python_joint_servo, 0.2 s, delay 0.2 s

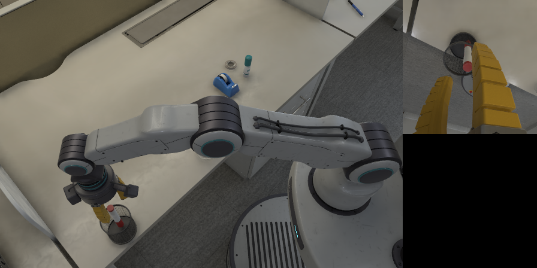R joints -3 63 49 68 3, 633 31 159, 0 0 -100, 0 -100 0, 57. Torso joints 505. Camera 404 344 940, 0 -56 -83, -100 1 0
arm.servo_j([-0.052, 1.105, 0.859, 1.181, 0.055])
arm.gripper.move(0.057)
torso.move(0.505)

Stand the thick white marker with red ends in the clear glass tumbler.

arm.servo_j([-0.058, 1.145, 0.898, 1.095, 0.061])
arm.gripper.move(0.017)
